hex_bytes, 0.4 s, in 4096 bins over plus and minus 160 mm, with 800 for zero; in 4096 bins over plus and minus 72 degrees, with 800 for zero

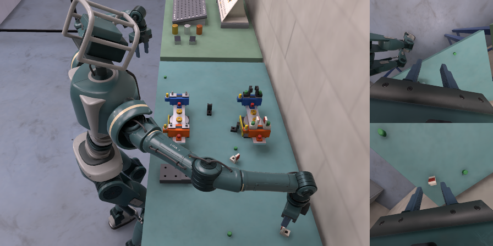R 374 1005 546, -1 100 0, 49 0 87, 46. L -205 880 1394, 1 100 0, 68 0 73, 47. Base. Camera 1110, 1 70 71, 100 -2 0

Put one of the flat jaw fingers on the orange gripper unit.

7DF7F08E9800800800958800800800800800800931800800800
